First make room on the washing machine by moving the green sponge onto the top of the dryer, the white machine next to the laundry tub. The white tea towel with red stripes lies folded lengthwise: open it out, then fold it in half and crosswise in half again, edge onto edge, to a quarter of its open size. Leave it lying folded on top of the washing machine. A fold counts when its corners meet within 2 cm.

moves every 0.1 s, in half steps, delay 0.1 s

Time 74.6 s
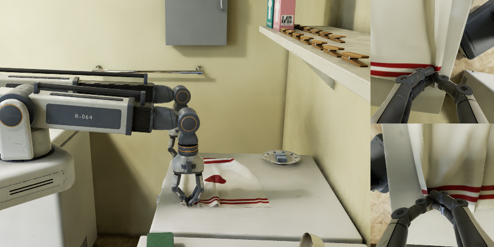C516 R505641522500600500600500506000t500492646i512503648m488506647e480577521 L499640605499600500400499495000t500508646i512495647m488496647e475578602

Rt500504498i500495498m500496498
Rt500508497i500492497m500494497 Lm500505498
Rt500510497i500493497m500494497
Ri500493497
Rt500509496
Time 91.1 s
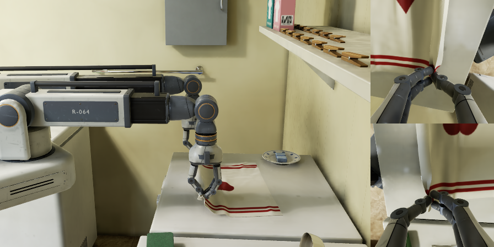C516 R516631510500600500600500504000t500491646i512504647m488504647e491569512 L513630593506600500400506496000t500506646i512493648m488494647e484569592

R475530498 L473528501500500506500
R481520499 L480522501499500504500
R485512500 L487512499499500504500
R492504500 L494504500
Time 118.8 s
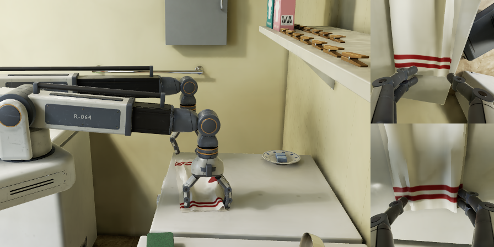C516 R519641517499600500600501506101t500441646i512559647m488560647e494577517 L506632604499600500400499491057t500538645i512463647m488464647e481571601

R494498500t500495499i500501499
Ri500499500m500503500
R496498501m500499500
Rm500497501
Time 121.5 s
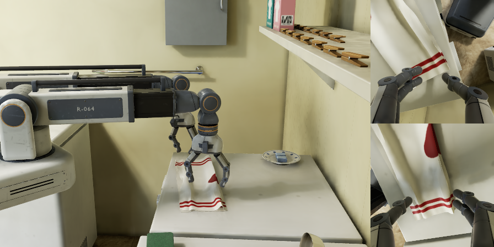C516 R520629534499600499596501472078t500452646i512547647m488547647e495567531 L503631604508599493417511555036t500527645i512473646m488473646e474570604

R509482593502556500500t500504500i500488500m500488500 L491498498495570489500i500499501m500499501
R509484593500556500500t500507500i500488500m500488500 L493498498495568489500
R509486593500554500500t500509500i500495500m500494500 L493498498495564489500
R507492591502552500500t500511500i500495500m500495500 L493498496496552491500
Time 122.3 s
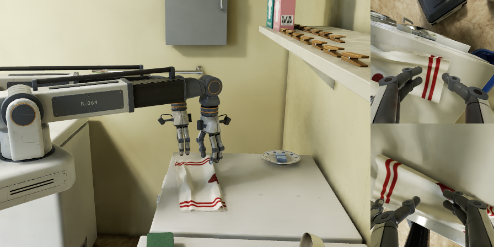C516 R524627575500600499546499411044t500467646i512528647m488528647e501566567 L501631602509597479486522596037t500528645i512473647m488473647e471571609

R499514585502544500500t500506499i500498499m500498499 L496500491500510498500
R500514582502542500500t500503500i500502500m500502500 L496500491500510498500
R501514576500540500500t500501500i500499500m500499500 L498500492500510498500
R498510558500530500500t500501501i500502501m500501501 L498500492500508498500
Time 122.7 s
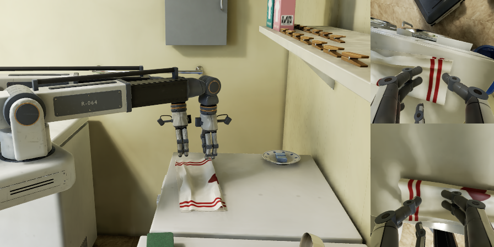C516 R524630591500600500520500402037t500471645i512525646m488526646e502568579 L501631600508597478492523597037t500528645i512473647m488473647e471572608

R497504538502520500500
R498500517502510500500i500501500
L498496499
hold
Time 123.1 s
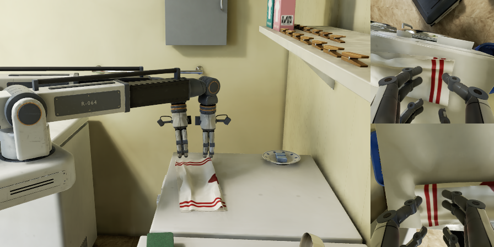C516 R524632600500600500504500400038t500472646i512527647m488527647e503570586 L501632599508597478496523597037t500528645i512473647m488473647e471572608

hold
R498496500
hold
R498494500
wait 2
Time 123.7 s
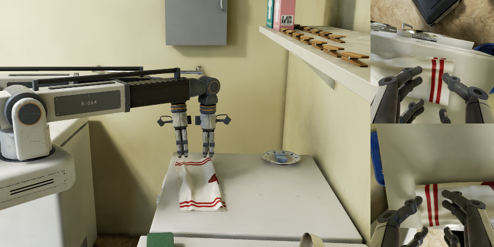C516 R524632600500600500504500400038t500472646i512527647m488527647e503570587 L501632599508597478496523597037t500528645i512473647m488473647e471572608

hold
R497510497
R495522497
R495528497
R495526497
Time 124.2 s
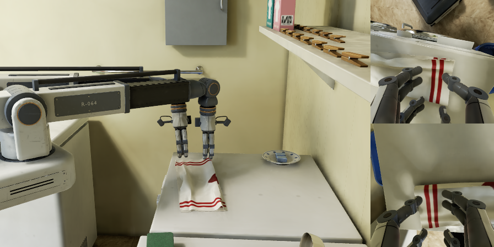C516 R524635600500600500504500400038t500472646i512527647m488527647e502573586 L501632599508597478496523597037t500528645i512473647m488473647e471572608

R498522499
R498518499
R498516500
R498512499
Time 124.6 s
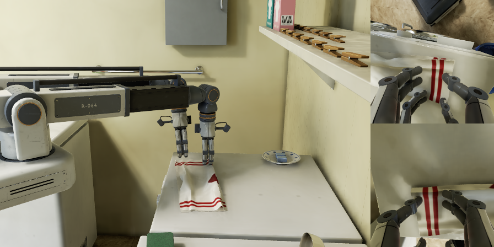C516 R524639599500600500504500400038t500472646i512527646m488527647e502576586 L501632599508597478496523597037t500528645i512473647m488473647e471572608

R498506499
hold
hold
Rt500506500i500496501m500495500 L498498499500502500500
hold
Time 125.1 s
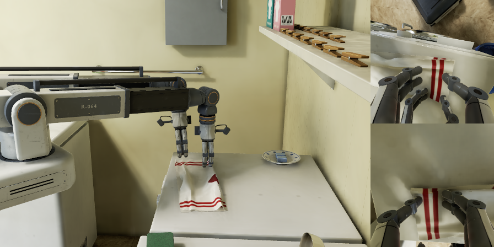C516 R524641599500600500504500400037t500472646i512526646m488526647e502578586 L501632599508597478496523597037t500528645i512473647m488473647e471572608

Rm500495500
Rt500506500i500495500m500494500
Rt500506500i500494500m500494500
Rt500506500m500494500
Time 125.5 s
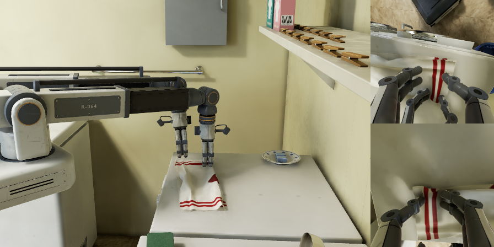C516 R524641599500600500504500400027t500478646i512522647m488521647e502578586 L501632599508597477497523597037t500528645i512473647m488473647e471572608

Rt500506500i500495500m500494500
Rt500505500i500495500m500494500
Rt500505500i500495500m500494500
Rt500505500i500495500m500494500
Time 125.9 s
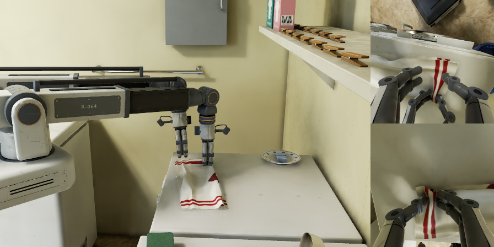C516 R523641599500600500504500400013t500485646i512516646m488515647e502578586 L501632599508597477497523597037t500528645i512473647m488473647e471572608

Rt500505500i500495500m500494500
Rt500505500i500496500m500494500
Rt500505500i500496500m500494499
Rt500505500i500496500m500494499
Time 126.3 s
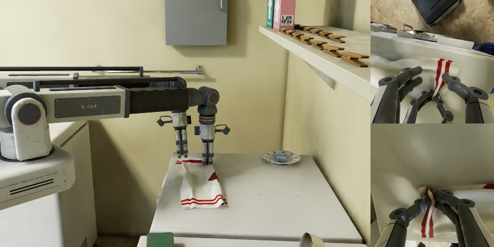C516 R523641599500600500504500400002t500491646i512511646m488509647e502578586 L501632599508597477497523597037t500528645i512473647m488473647e471572608

Rt500504500i500495500m500493499
Rt500500499i500495500
Rt500500499i500495500m500498499
Ri500494500
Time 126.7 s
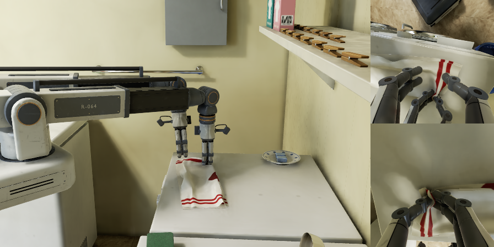C516 R523641599500600500504500400000t500491646i512507647m488507648e502578586 L501632599508597477497523597037t500528645i512473647m488473647e471572608

Ri500494500
Rt500504498i500498498m500495498
Rt500508497i500496497m500492497
Rt500510496i500494497m500491497
hold
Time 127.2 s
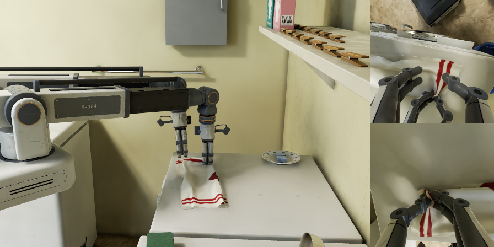C516 R523641599500600500504500400000t500491646i512505647m488506647e502578586 L501632599508597477497523597037t500528645i512473647m488473647e471572608

hold
Ri500494497 L500498500502500500500
R500498500511500503500 L501504506509502502500
R501496498522500507500 L502512510518504506500
R503492495529500509500 L503518512525506508500
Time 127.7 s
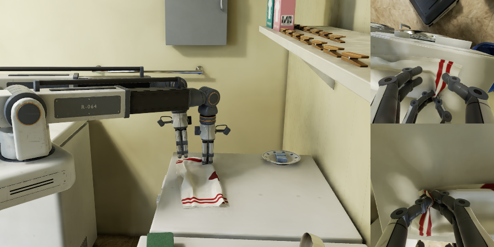C516 R524641599498600505504505400000t500491646i512505647m488504647e503578585 L501633600507598481497519598037t500528645i512473647m488473647e472572607

R503488495532500511500 L503520514527506510500
R501488498525500508500 L503520512520504507500
R500492498516500504500 L501522506514504505500
L499522502509502502500
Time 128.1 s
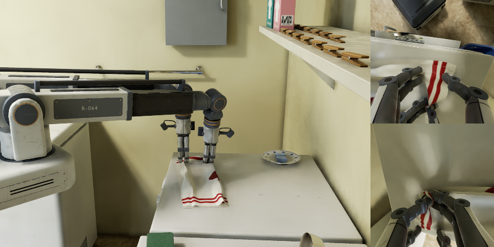C516 R524639599492597524503525403000t500491646i512505647m488504647e506578573 L502638603500600498501502600037t500528645i512473647m488473647e477576601

L498518499
L498510499
hold
L498502500m500499500
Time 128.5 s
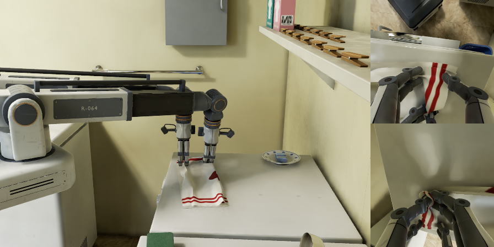C516 R524639599492596525503525403000t500491646i512505647m488504647e507578573 L502640603500600500501500600037t500528645i512473646m488474646e477578600

Lt500500501
hold
Lt500501501
hold
L496502499498500492500
L496500499497500486500
L494500500495500481500
L494500501495500479500
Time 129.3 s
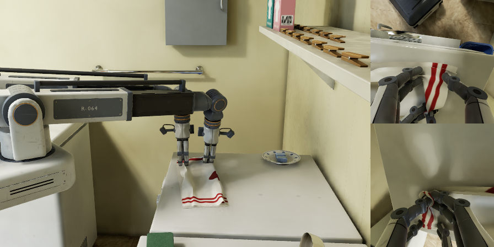C516 R524639599492596525503525403000t500491646i512505647m488504647e507578573 L502640603506600499501501600037t500528646i512473647m488473646e472578600

L494500501495500479500
L494500501495500481500i500499500
L494500500
L492500500499500494500t500501500
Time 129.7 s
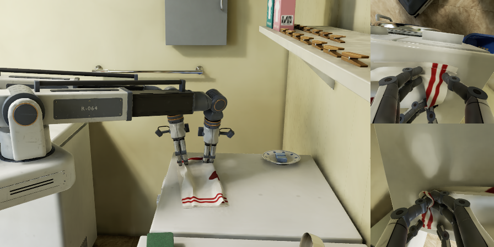C516 R524639599492596525503525403000t500491646i512505647m488504647e507578573 L501640603520598496502504600037t500528646i512473646m488473646e464579602

L491502498
L489502499
L489500499
L490500501i500499501
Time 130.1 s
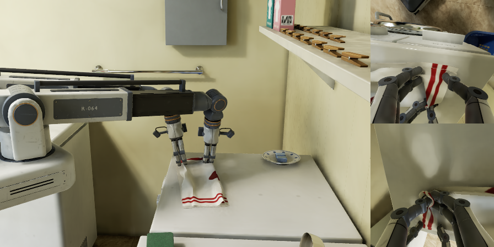C516 R524639599492596525503525403000t500491646i512505647m488504647e507578573 L500640603521598496502504600038t500528646i512473646m488473646e463579601

L490500501
hold
hold
hold
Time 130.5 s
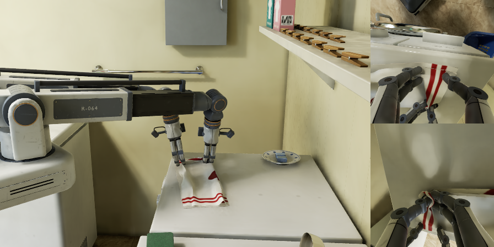C516 R524639599492596525503525403000t500492646i512505647m488504647e507578573 L499640603521598496502504600038t500528646i512473647m488473646e461579601

L496498501
L498494500
L500490502501500504500
L502488501502502510500i500501500
L506490500505504519500
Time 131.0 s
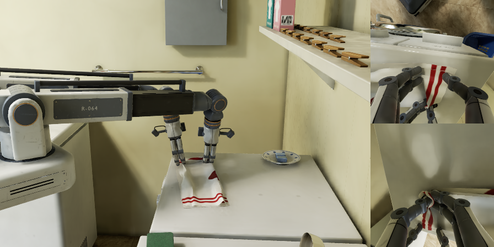C516 R524639599492596525503525403000t500492646i512505647m488504647e507578573 L499639603519598496502504600039t500529646i512472647m488473646e462578602

L509494502506506525500t500499500
L509500502506506523500
L507504502505506519500
L502510500
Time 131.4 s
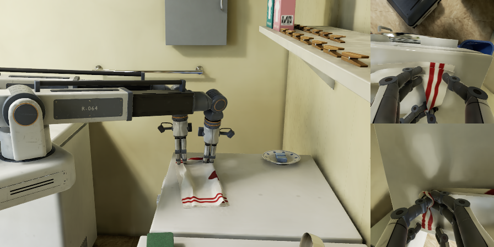C516 R524639599492596525503525403000t500492646i512505647m488504647e507578573 L501639604501600500506500600038t500528646i512473647m488473646e475577601

L500510500
L496506499500500500500
hold
Lt500501500
Li500500499
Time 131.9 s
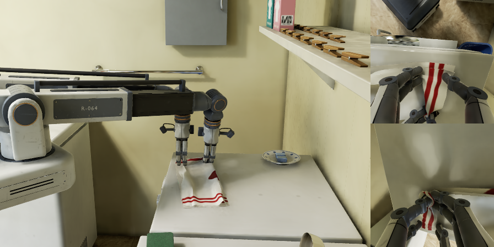C516 R524639599492596525503525403000t500492646i512505647m488504647e507578573 L501640604500600500506500600037t500528645i512473647m488473646e476578600

Lt500496500i500505500m500504500
L497502497500498500500m500505500
L499502494t500495500
L500502492500498500500t500495500i500505500m500505500
L500502494500496500500t500495500i500505500m500505500
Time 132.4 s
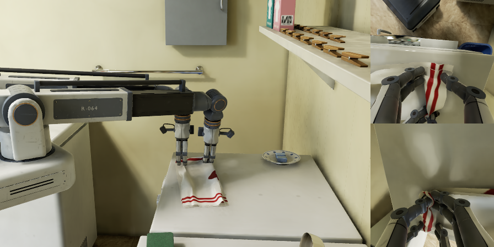C516 R524639599492596525503525403000t500492646i512505647m488504647e507578573 L501640603499600501505500600029t500524645i512478647m488477646e476578600

L498502492i500505500
L498502492t500496500i500505500m500504500
L498502492498498499500t500496500i500504500m500504500
L500502494498496500500t500496500i500504500m500504500
